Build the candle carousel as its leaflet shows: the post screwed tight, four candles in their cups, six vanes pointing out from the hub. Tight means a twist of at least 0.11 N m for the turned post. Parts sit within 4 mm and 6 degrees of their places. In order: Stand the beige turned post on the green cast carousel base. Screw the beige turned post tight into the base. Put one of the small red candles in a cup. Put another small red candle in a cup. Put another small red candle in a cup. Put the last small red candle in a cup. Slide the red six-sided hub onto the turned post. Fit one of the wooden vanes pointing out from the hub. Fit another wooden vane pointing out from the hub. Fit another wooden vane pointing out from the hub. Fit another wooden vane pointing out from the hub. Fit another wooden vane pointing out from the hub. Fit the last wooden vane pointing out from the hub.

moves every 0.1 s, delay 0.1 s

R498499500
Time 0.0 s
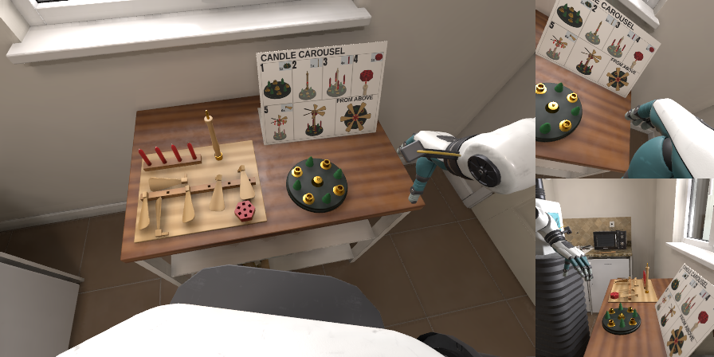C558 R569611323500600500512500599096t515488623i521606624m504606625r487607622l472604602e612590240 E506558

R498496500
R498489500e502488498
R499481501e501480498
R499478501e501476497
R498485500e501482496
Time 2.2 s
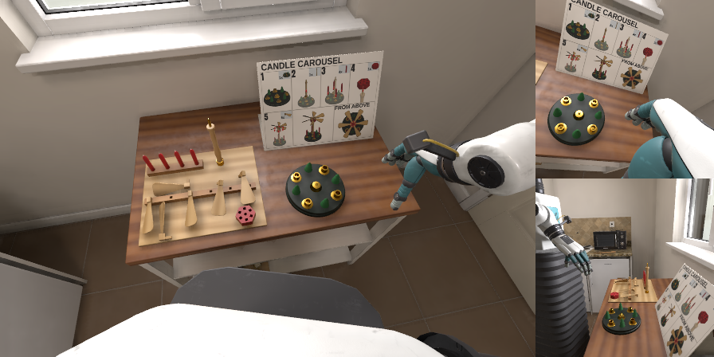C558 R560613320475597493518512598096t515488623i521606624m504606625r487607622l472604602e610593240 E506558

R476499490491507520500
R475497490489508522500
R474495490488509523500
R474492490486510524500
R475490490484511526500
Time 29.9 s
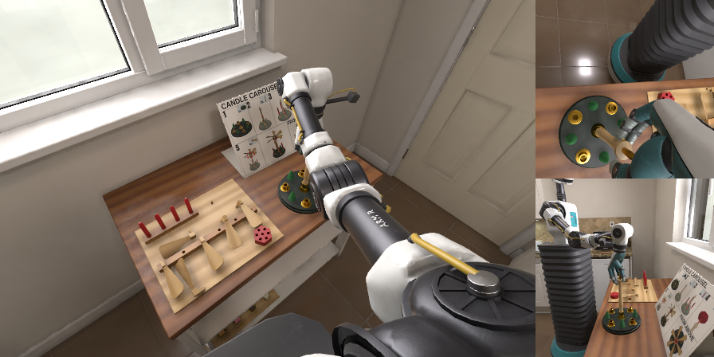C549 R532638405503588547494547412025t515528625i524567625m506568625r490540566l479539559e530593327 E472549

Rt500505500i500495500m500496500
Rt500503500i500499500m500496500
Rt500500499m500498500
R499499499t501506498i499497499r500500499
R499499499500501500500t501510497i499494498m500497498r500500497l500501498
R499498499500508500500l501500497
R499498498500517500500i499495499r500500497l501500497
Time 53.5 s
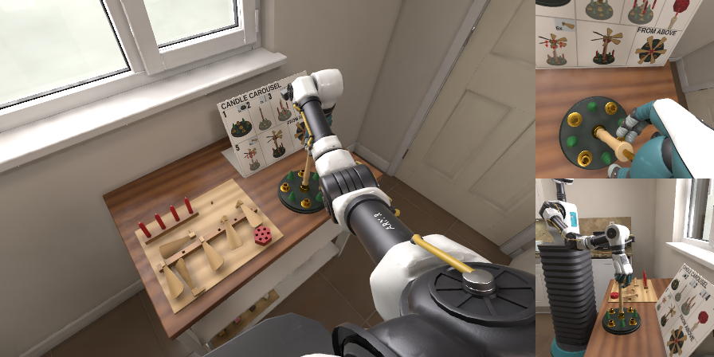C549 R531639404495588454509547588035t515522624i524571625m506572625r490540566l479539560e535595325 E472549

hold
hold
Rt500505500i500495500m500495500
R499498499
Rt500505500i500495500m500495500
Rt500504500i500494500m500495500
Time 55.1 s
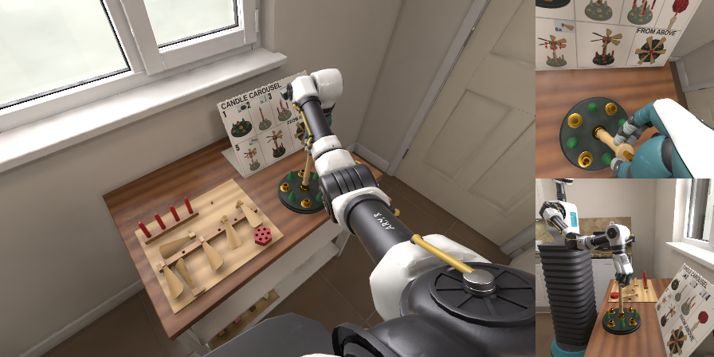C549 R531638404493589454514546588016t514530624i523557625m506565625r490540563l479539557e535595325 E472549

R502498497499529500500t505529488i498489495m499482492l500500498
R502498496499533500500i498489496r500500497l500500498
R502498496499535500500t509529488m498480492l500500498
R503499495498535500500i498492497r500501497l500501498
R502499495498532500500t513529488m499479491l500501498
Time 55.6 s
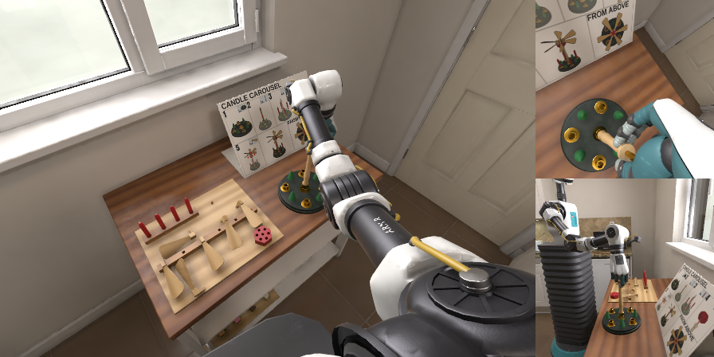C549 R531638404471589465555545570013t508532623i524554624m506566625r490540559l479540554e535598323 E472549

R501499495498528500500t514529488m499480492
R501499494498522500500r499501499l500501499
R501499494498515501500t504525489m498479491l500501499
R500499494498508501500t496518492i499494497m499483493r499501499
Rt495510496i499495498m500488495r500501499
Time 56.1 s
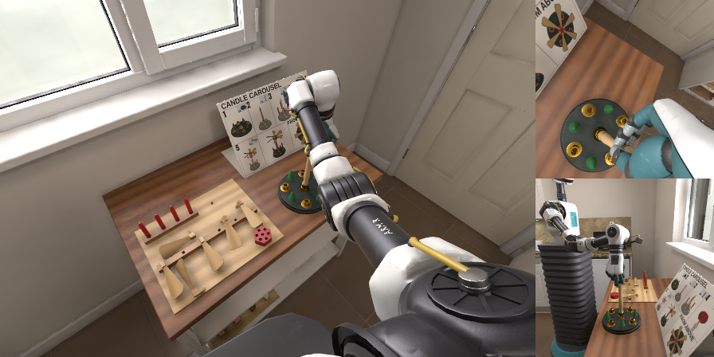C549 R531639404459589481579545540000t523543620i523553623m506563625r490542557l478541551e534598323 E472549

Rt494503499i499497499m500493497r500501500l500500501
Rt493498501i499500500m500496499r500500502l501499502
Rt493493503i500502501m500498500r500499503l501499503
Rt493492503i501503501m500499500l501499502
Rt492486503i501509501m500505500r500499504l501498502
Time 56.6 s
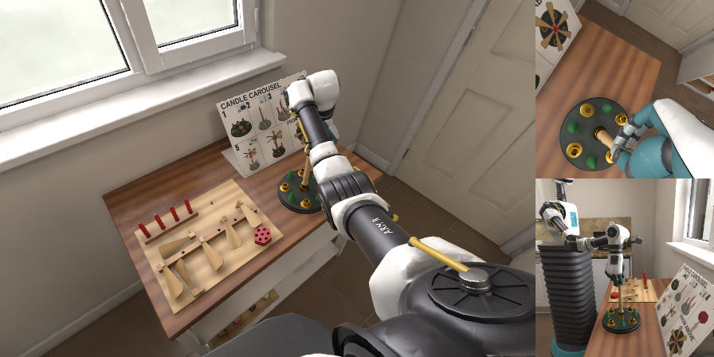C549 R531638404458589481580546538000t523543621i523556624m506561625r490542558l479541553e534598323 E472549

R499499495t492479503i501515501m500511500r500499504l501498503
Rt493479502i500516500m500511500l501498503
Rt496486500i500510500m500508500r500500502l500499503
Rt499494500m500504500r500500502
Rm500501500r500500502
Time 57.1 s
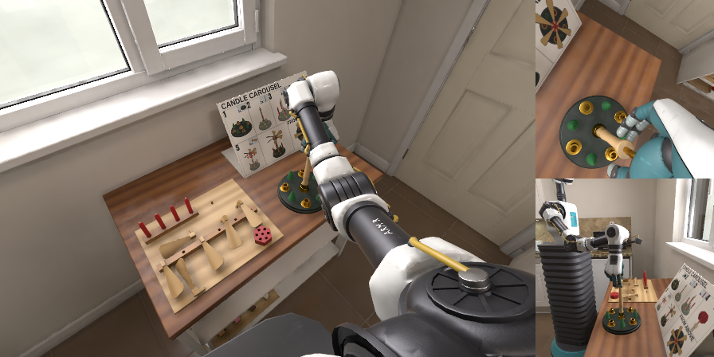C549 R531639404458589480580546538038t515521624i524573625m506574625r490540563l479538557e534598324 E472549

Rt500501500r500500502l500501501
R499494499r500500502
R499487498l500501501
R500476498
R500466498
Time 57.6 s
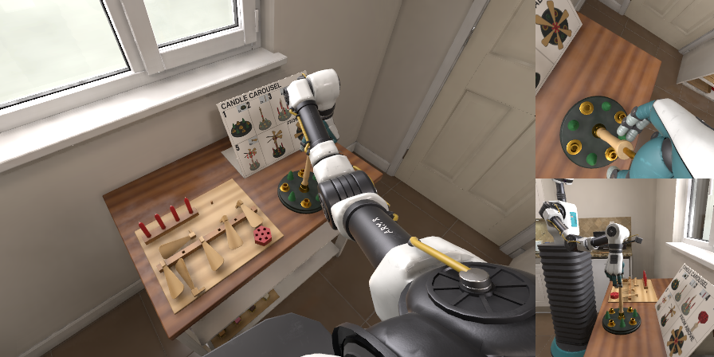C549 R531637404458589480580547538040t515519624i524574625m506575625r490540566l479539559e534598324 E472549

R500464499
R499472499
R499483498
hold
hold
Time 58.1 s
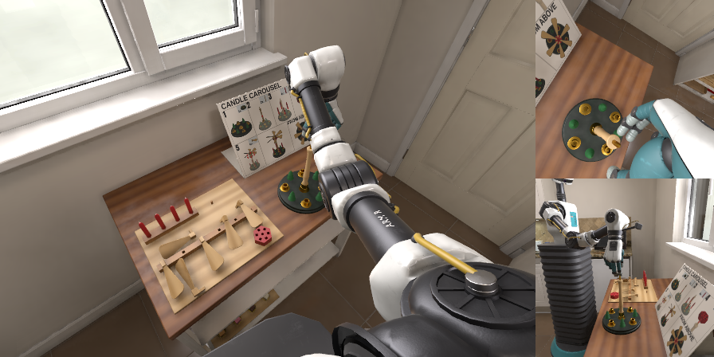C549 R531623404458589480580546538040t515519624i524574625m506575625r490540566l479539559e534594327 E472549

hold
Rt500499501i500502501m500499500
Rt500492502i499510502m499491497
Rt500482501i496520501m499478480
Rt500474499i495526498m500471460
Rt500476497i494521496m501480456
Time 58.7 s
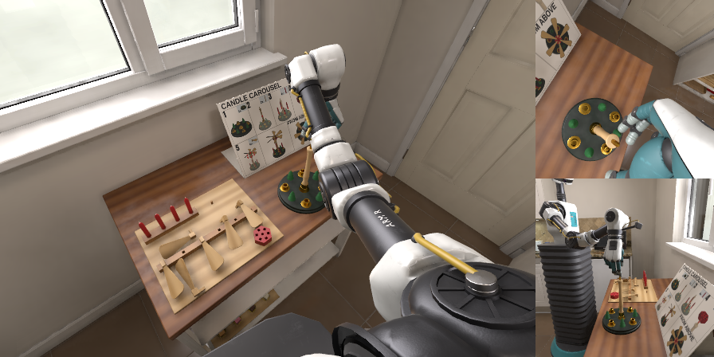C549 R531623404458589480580547538048t515511626i522585627m505563619r490540566l479539559e534593327 E472549

Ri495512497
Rm501498491
Rm500500496
Rm500500498
R496496500501499500500t500517502i499488502
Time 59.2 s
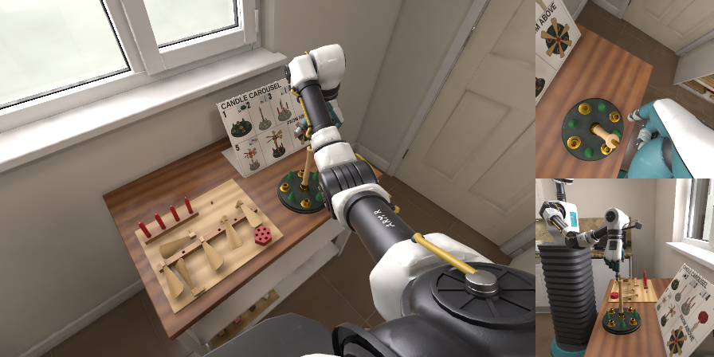C549 R531623404458589480580547538072t515488623i516606624m506543577r490540566l479539559e534593327 E472549

R491494503502497500500
R480490507503493500500t500515501i500487501
R468486510506487500500t500510500i500489500
R455483512509481500500t500510500i500489500
R446483510512476500500t500512500i500489500
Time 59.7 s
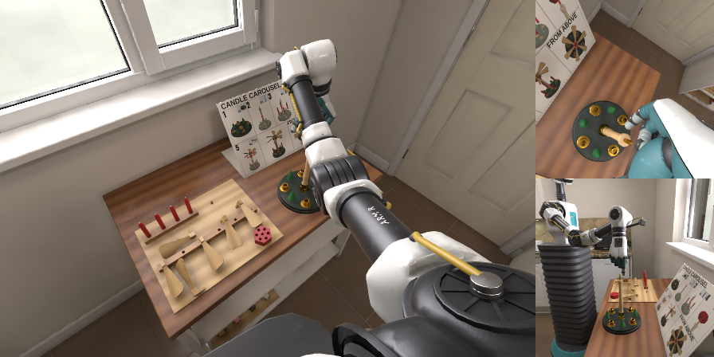C549 R523620407460589480575545548045t515506625i515590626m506543575r490540566l479539559e528591328 E472549

R442486504513472501500t500510500i500489500
R443492496514471501500t500509500i500489500
R445497491515470501500t500501500i500496500
R446499487515470501500t500507498i501491498m500500499r500500499
R449507484514471501500t500503500i500495500m500501500r500499500
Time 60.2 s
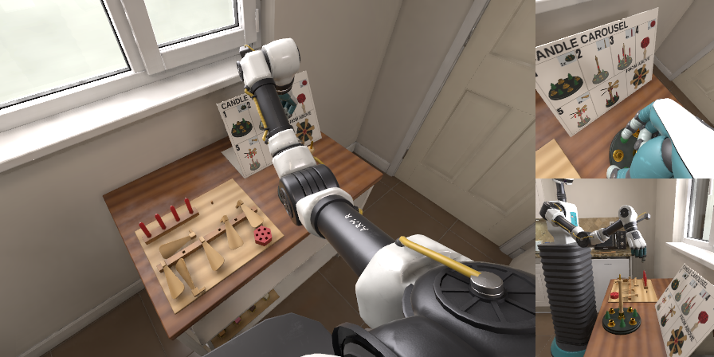C549 R495616409469594484541529586023t515520625i515574626m506543574r490540566l479539559e515595323 E472549

R451519481513472501500t500502500i500498500r500499500
R460534479512475501500t501510498i501490498m500500499r500500499l500500499
R473548478509481501500t500501500i500499500m499500500r500501500l501500500
R484559477507486501500t501508498i501492498m500500499r500501499l500500499
R489562478505489501500t499496501i499505501m500500501r500500501l500500501
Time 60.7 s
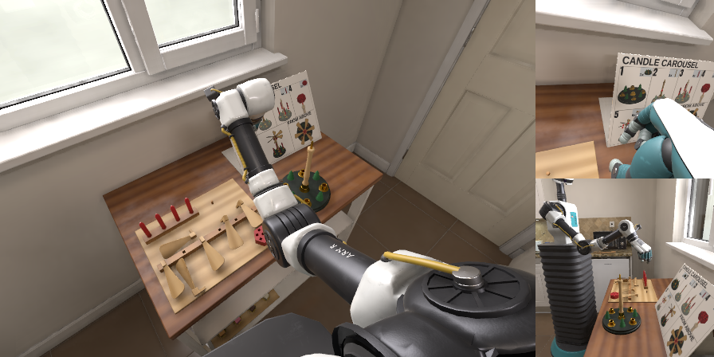C549 R474629401474596491497509600011t516528623i516564624m506544573r490540565l479539559e509609309 E472549

R492557481504491501500
R492551484504493501500
R493540487504494500500
R495526491503496500500
R498514495
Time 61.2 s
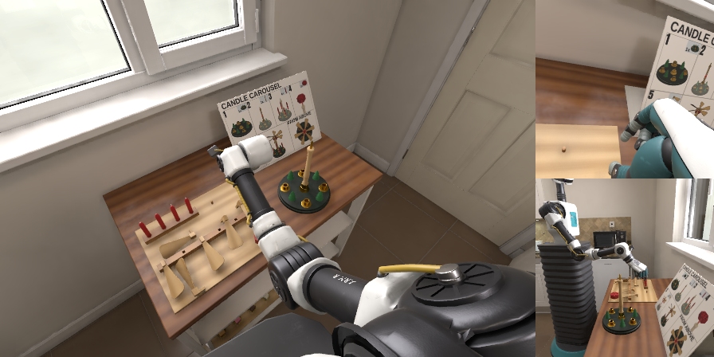C549 R469658393475597494481501598017t515525624i515569625m506544574r490540566l478539560e511619296 E472549

hold
hold
hold
B500501501
B499504511
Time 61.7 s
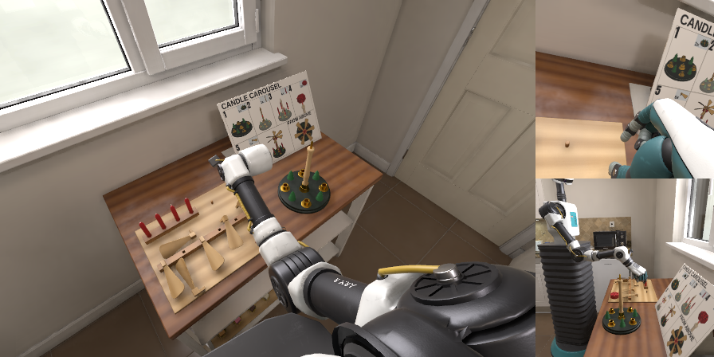C549 R469662392474597495479500598017t515525624i515569625m506544574r490540566l478539560e511620295 E472549

R499498498 B498511529
B498517544
B497520552
B497519548
B498514535
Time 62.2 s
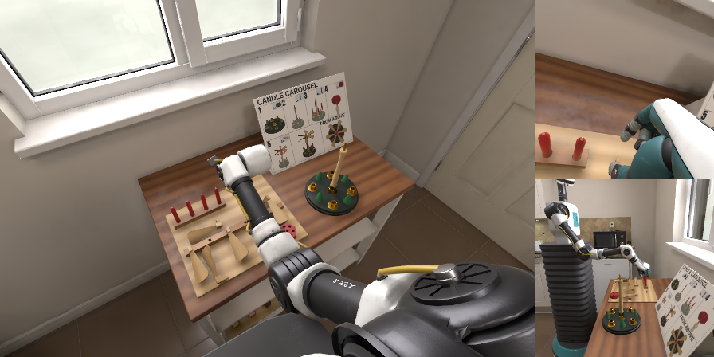C549 R468662391475597495479500598017t515525624i515569625m506544574r490540566l478539560e513620294 E472549

B499506517
hold
hold
hold
hold
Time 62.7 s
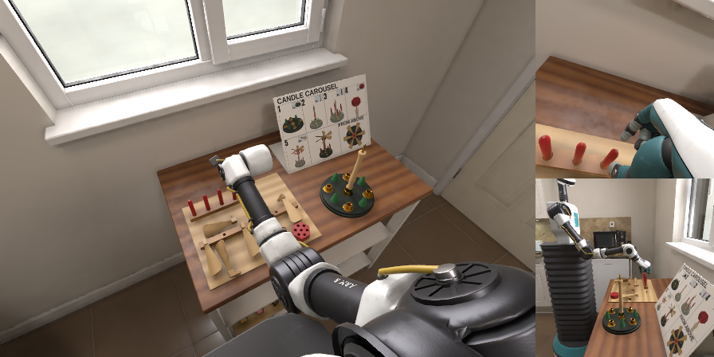C549 R469662392474597495479500598017t515525624i515569625m506544574r490540566l478539560e511620294 E472549

hold
hold
hold
hold
R500504500
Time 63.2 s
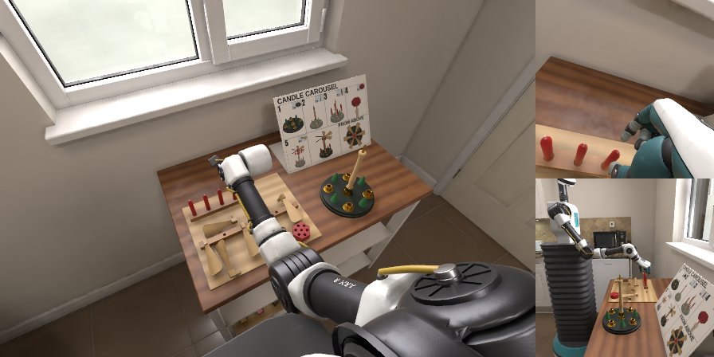C549 R469662392475597495479500598017t515525624i515569625m506544574r490540566l478539560e512620295 E472549

R500510500
R499515500
R499517500
R499516500
R500512499
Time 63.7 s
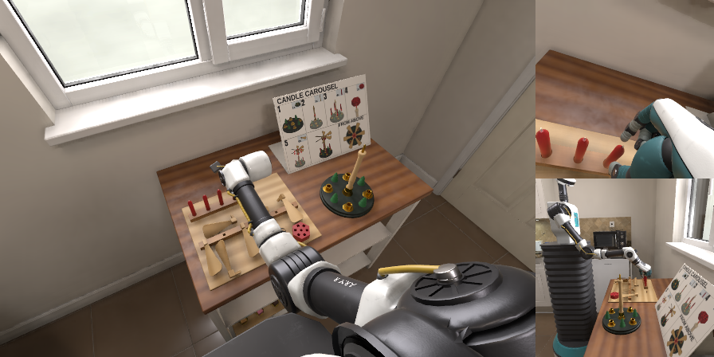C549 R468669392475597495479500598017t515525624i515569625m506544574r490540566l478539560e511620295 E472549

R500506499
hold
hold
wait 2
R498499498t500506500i500496500
R497500498
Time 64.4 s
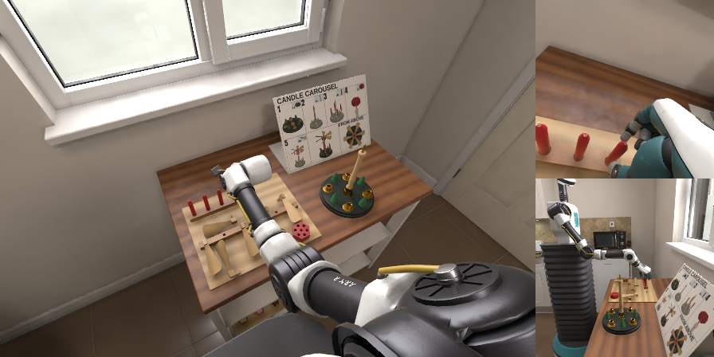C549 R468672392474597495479500598017t515525624i515569625m506544574r490540566l478539560e511620295 E472549

R497499499i500496500
R498498499t500504500i500496500
Rt500504500i500496500
Rt500504500i500496500
Rt500504500i500496500
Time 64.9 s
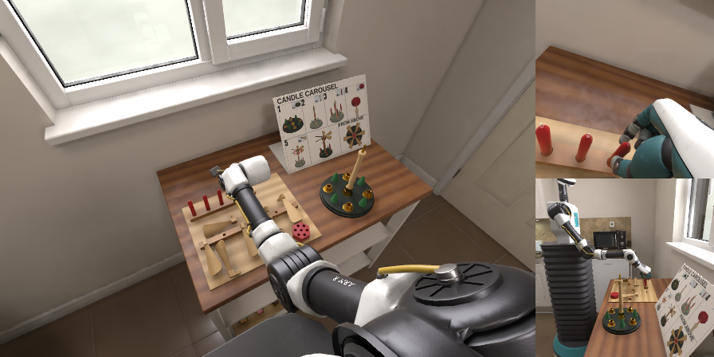C549 R468672392474597495479500598005t515533624i515562625m506544574r490540566l478539560e511620295 E472549

Rt500504500i500496500
Rt500501500i500499500
Rt501505498i501496498m500500499r500500499l500500499
Rt501509497i502491497m500500497r500500497l501500497
R500497499t501511496i502489496
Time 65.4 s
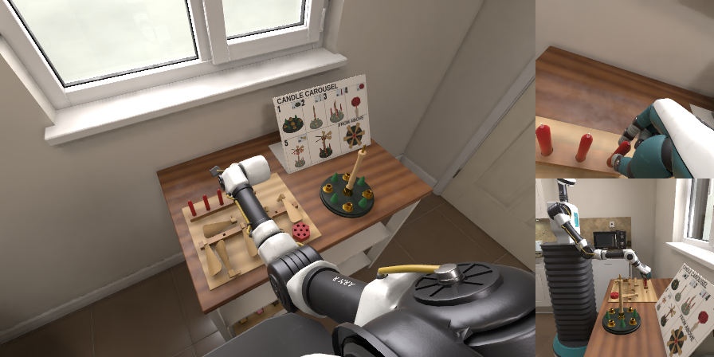C549 R468672392474597495479500598002t515535624i516560625m506544574r490540566l478539559e511620295 E472549

R500490499m500500497r500500497l501501497
R500483499t501511497m500500497r500500497l501500498
R500479499i501489497m500500497r500500497l500500498
R499479498m500500497r500500497l500500498
R499486498t501511496m500500497r500500497l500500498
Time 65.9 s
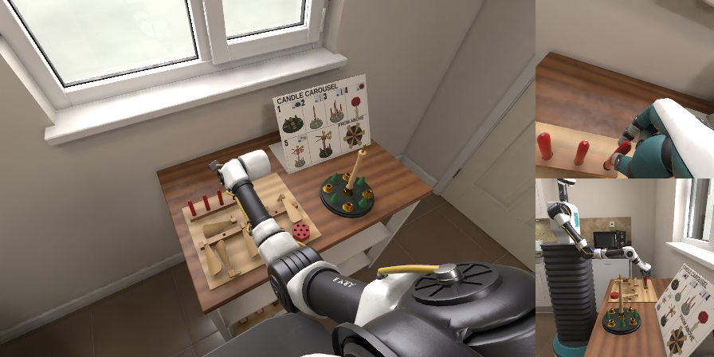C549 R468666392474597495479499598001t515536624i516559625m506544569r490540561l479540555e511620295 E472549

Rt501512496i502489496m500500497l500501498
Rm500500497r500501498l500501498
hold
Rm500500497r500501498l500501498
R503497499500501500500
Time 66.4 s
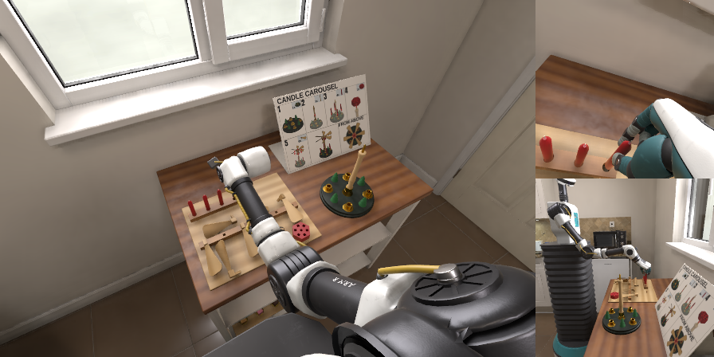C549 R468664392474597495479500598001t515536624i516559625m507544565r490541558l479541552e511620295 E472549

R508494499500504500500
R518489500500509500500m500501499r499502499
R531484502501515500500
R544481504501522500500
R554482504500527500500
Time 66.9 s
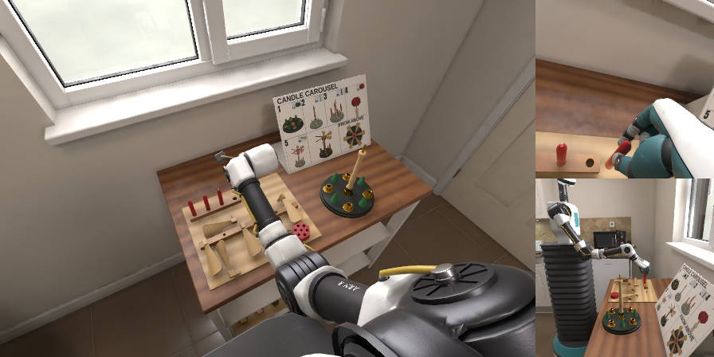C549 R478659393474597500496499600001t515536624i516559625m507545562r490542556l478542551e515622293 E472549

R560485505500531499500
R560491505501531499500
R560495506501532499500
R560497506500532499500
R559498506500532499500
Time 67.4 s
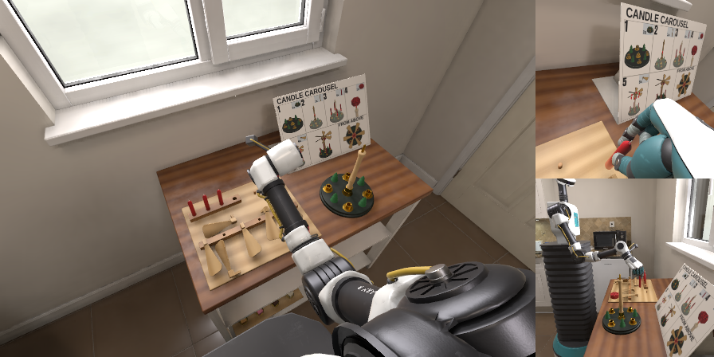C549 R508655397478596514549498587001t515536624i516559625m507545562r490543556l478542551e527625292 E472549

R557498507500532499500
R557501507501533499500
R557507508501532499500
R555512507500530499500
R548514506500526499500t503511496
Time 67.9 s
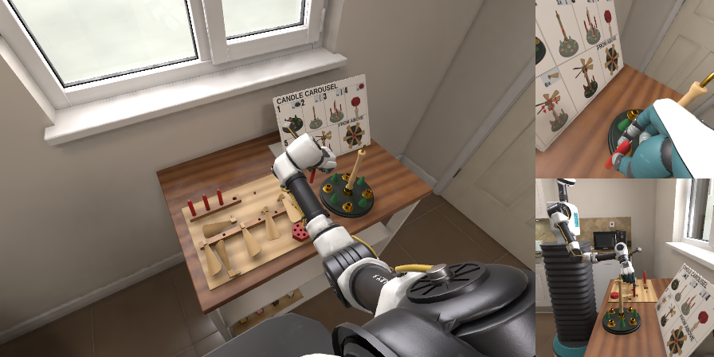C549 R539657401490596525588497547001t515536624i516559625m507545562r490543556l478542551e537622298 E472549

R536512503500520499500
R524508501500513499500
R513503500500507499500
hold
hold
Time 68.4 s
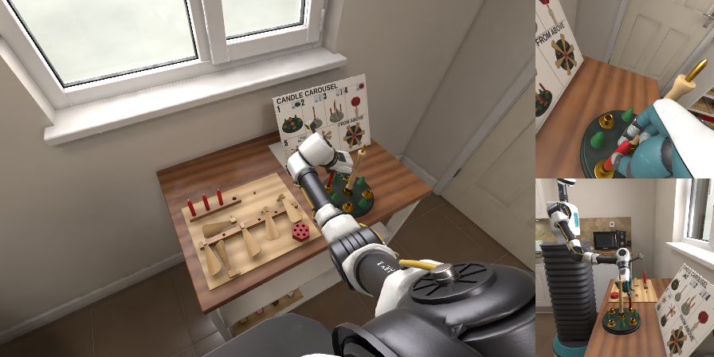C549 R554662403498596526598496522001t516536624i516559625m507545562r490543556l478542551e540618304 E472549

hold
R498500498
R497501498500500499500
R497502498
hold
hold
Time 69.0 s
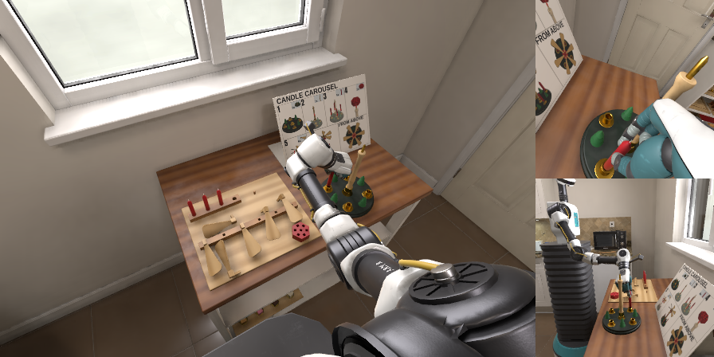C549 R553663403499597526598496521001t516536624i516559625m507545562r490543556l478542551e539618304 E472549

R500499499
hold
Rt500511496
hold
R500497498
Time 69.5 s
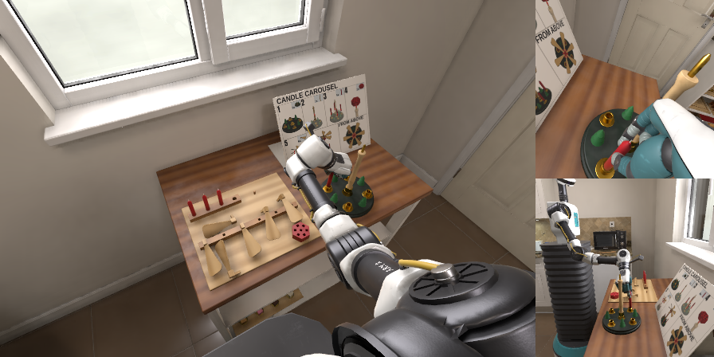C549 R553664403499597526598495521001t516536624i516559625m507545562r490543556l478542551e539617304 E472549

R500495498
R500495498499500499500
hold
hold
hold
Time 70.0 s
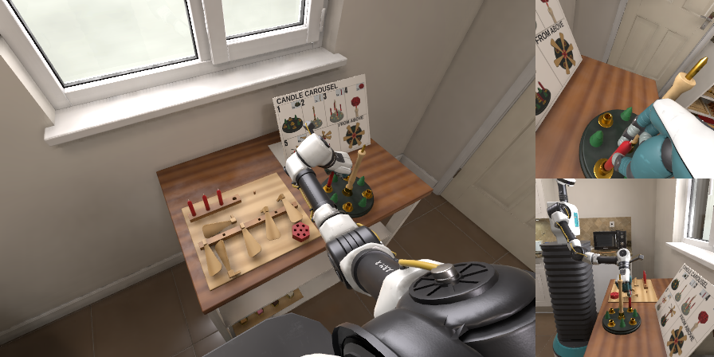C549 R553663402499597525598495522001t515536624i516559625m507545562r490543556l478542551e539617304 E472549

R500500500
R500502500501501500500
R500503500
R499503499
R499501499
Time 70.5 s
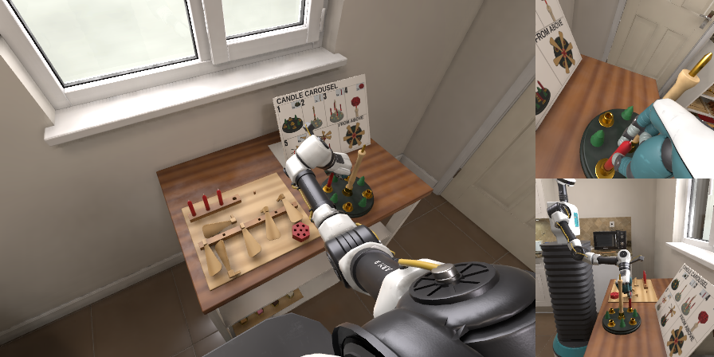C549 R553665403500597526598495521001t515536624i516559625m507545562r490543556l478542551e538617305 E472549

hold
hold
R500501499
R500505499
R500507498500499501500
R500506498
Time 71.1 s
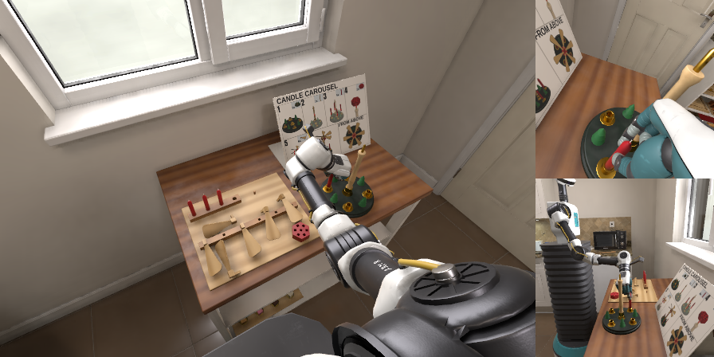C549 R553667403500597526598495521001t515536624i516559625m507545562r490543556l478542551e538617305 E472549

R501503498
hold
hold
R499498499t501506498i501494498
Rt500500501i500499500
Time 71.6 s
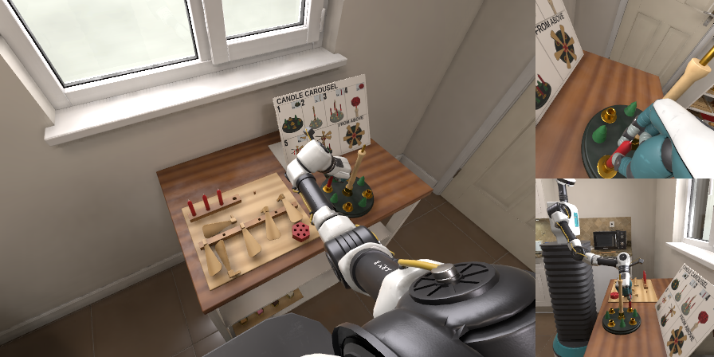C549 R553669403499597526598496521001t515536624i516559625m507545562r490543556l478542551e538617305 E472549

Rt500498500i500502500
R500497499t500496500i500504500
R500492499t500493500i499507500m500500502r500499502l500499501
R500484499t500493500i499506500m500497504r500497503l501497503
R499472499m500500505r500498506l501498505
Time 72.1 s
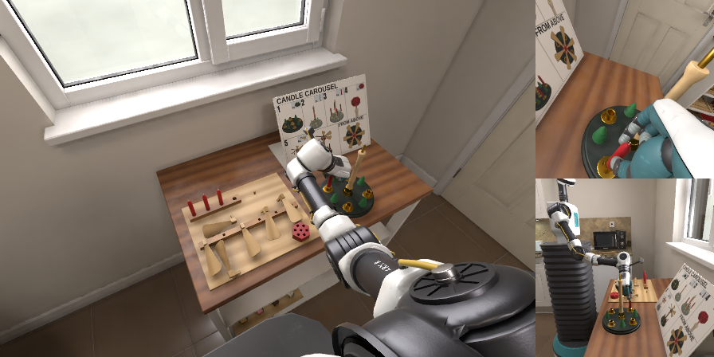C549 R553667403499597526598496521010t515530624i516565625m507545563r490542557l478541551e538617304 E472549

R497463498500499500500m500498505r500499504
R487463496500492500500m500500507r500500503
R474471493499484500500r500500502l500501503
R462483490499476500500m499501504r500500502l500500504
R455493489499471500500r500500502l500500503
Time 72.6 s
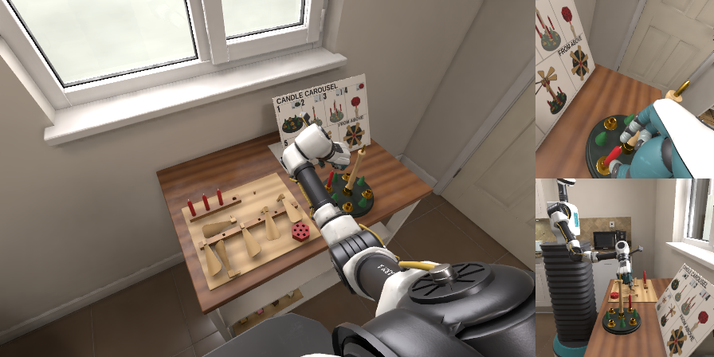C549 R546652401495597525593496536014t515526624i515567625m507543572r490540563l479540557e540619302 E472549

R450498489500468500500m500500501r500500502
R448498489500468501500m500500501r500500502
R449499489499468501500
R450499490499468500500r500500501
R450499489499468500500
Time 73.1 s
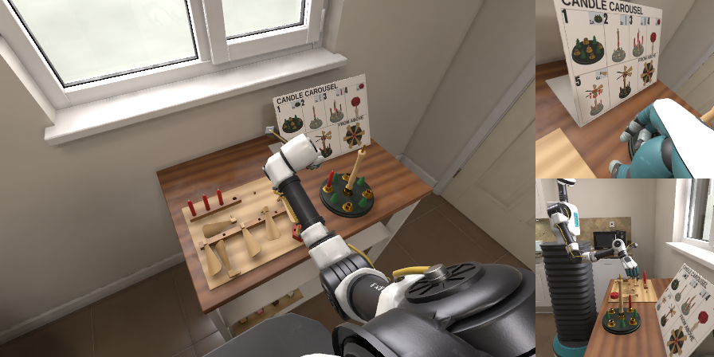C549 R520651396483597516559497581014t515526624i515568625m506543574r490540566l478539559e536624293 E472549

R449497488500468501500
R449497488500468501500
R450498489499468501500
R449499491499468501500
R449500492499468501500
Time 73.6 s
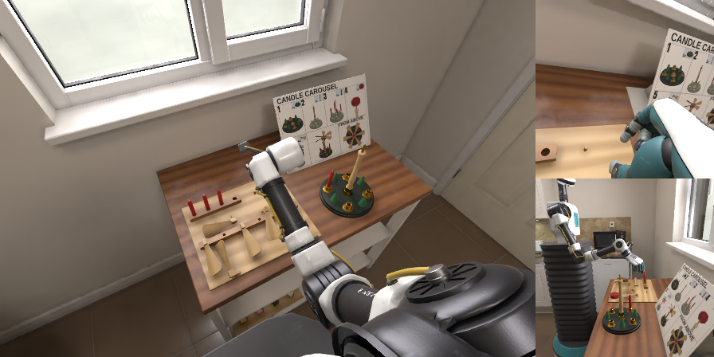C549 R494651390476597503505498600014t515526624i515568625m506543574r490540566l478539559e527626290 E472549

R449500492499468501500
R449500491499468500500
R448499489499468500500
R448499488499468501500
R448499488499468501500
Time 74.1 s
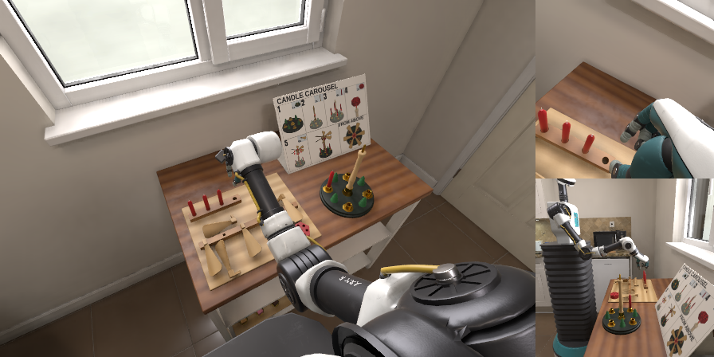C549 R467652386479597488450500586014t515526624i515568625m506543574r490540566l478539559e515621296 E472549

R450501490499469501500
R459510491500474500500
R470520492500481500500
R483522494500490500500
R494515497500497501500
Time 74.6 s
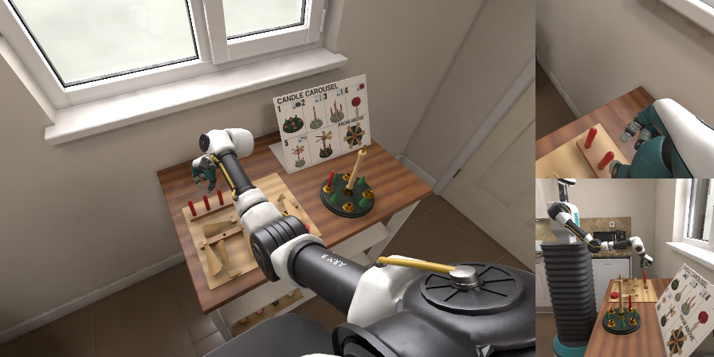C549 R447658381487597478417501555014t515526624i515568625m506543574r490540566l478539559e503609305 E472549

R499507498
hold
hold
R500505499500500499500t500498500i500502500
R500512499500499499500
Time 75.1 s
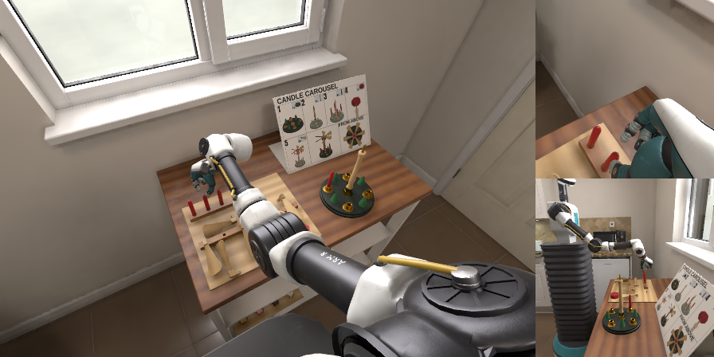C549 R446662381486597478416500555014t515526624i515568625m506543574r490540566l478539559e502608307 E472549

R499516499
R500517499
R500517499
R500513499
R500506499
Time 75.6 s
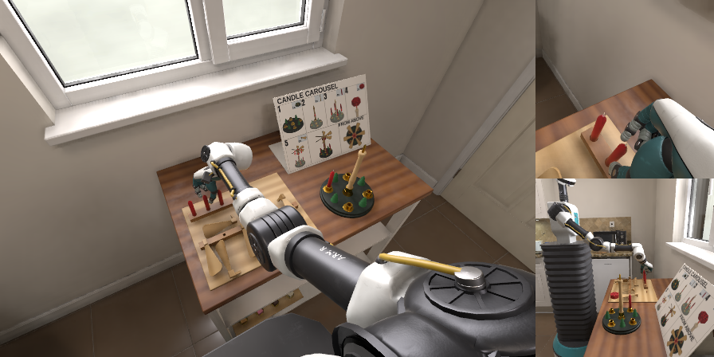C549 R446671381487597478416501554017t515524624i515569625m506543574r490540566l478539559e502606309 E472549

hold
R500499499
hold
hold
Rt500504500i500496500
hold
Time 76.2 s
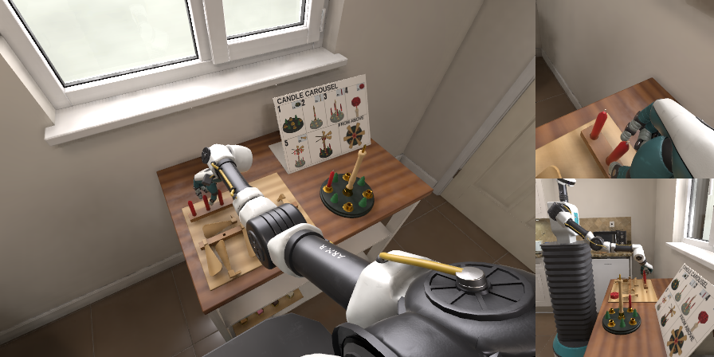C549 R446672381487597478416501554017t515524624i515569625m506543574r490540566l478539559e501605309 E472549

Rt500504500i500496500
Rt500504500i500496500
Ri500496500
Rt500503500i500496500
Rt500503500i500495500
